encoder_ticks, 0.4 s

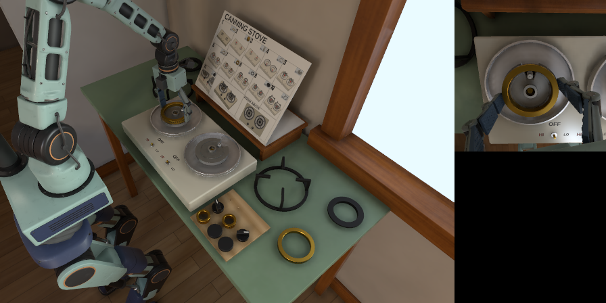R joints -27 25 -14 116 9 41 -7, 446 107 100, 0 -1 -100, 25 -97 1, 109. Torso joints 355. Base. Camera 28 -707 895, 42 51 -75, 78 -62 1
1744,2328,1886,3365,2145,2513,1965,109,355,0,0,2048

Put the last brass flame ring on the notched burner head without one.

1743,2321,1884,3364,2142,2520,1966,116,355,0,0,2048
